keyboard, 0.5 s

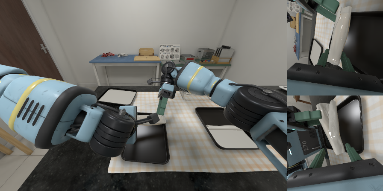R 75 313 313, -27 68 -68, 0 71 71, 66. L -37 316 270, 12 68 72, 1 73 -69, 39. Base. Head 0 35. Camera 396, 0 57 82, 100 0 0

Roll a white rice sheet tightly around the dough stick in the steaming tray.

L> r5 w3 k12 x1
